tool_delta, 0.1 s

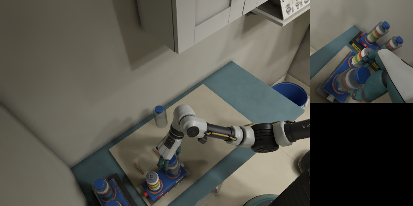R -40 936 400, 0 100 0, -71 0 -71, 60, tips 15 10 125, 24 85 126, 6 85 125, -10 40 63, -21 39 57. Base. Camera 1965, -9 80 60, 99 12 0

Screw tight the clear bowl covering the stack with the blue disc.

R500500500500500552485t501516498i499489499m500489498r500500497l501500497 B500500500
